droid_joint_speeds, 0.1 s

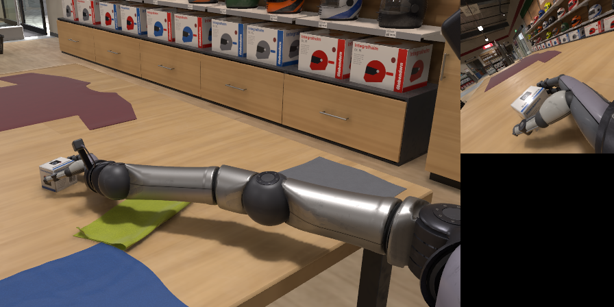R joints 91 34 77 23 26 36 -19, 758 -495 38, 96 -13 -26, -14 -99 0, 81, tips 13 -11 103, 18 88 105, 3 90 105, -11 90 102. Torso joints 519. Camera 338 458 473, 6 -92 -38, -100 -6 0

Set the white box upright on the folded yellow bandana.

[0.00, 0.00, 0.00, 0.00, 0.00, 0.00, 0.00, 0.07, 0.000, 0.112, 0.021, 0.000, -0.058, 0.013, -0.001, -0.052, 0.002, -0.001, -0.049, 0.003, 0.000]
